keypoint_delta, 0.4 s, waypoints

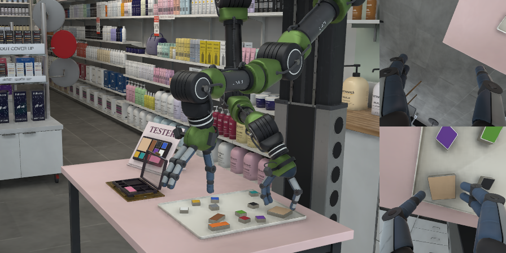R 286 537 1549, 0 100 0, -78 0 63, 67, tips 0 -43 145, 12 42 147, -12 41 147. L 5 374 1201, -21 95 -21, 68 30 67, 126, tips 0 75 145, 12 -74 147, -12 -74 147. Base. Camera 1439, 0 19 98, 100 -1 0

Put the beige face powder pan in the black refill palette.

R499520501504499497497499503t500500500i500501500m500501500 B500500500
